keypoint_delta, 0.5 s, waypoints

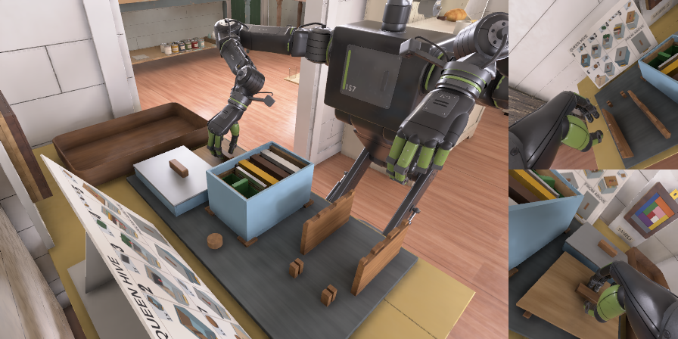R -85 504 806, -3 100 -2, -75 -4 -66, 22, tips 15 27 124, 23 64 126, 6 65 125, -10 40 66, -21 39 59. L 255 310 439, 0 100 0, 75 0 66, 22, tips 15 -29 124, 24 -66 125, 6 -65 125, -10 -40 66, -21 -39 60. Base. Camera 549, 0 57 82, 100 0 0

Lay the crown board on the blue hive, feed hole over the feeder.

R500500500484499486516501514t500504501i500495499m500492500r500500500l500500499 L500500500503500503496500497t500500500i500500500m500500500r500500500l500500499 B500500500
